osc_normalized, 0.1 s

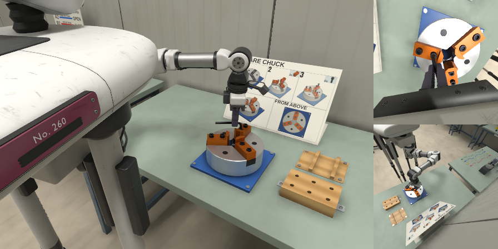R 623 -264 997, -1 2 -100, -97 -26 0, 7. Base. Camera -150 -406 1463, 79 33 -52, 36 -93 -4

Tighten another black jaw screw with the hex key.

[0.003, -0.003, 0.000, 0.000, 0.000, 0.000, 0.14, 0.000, 0.000, 0.000]
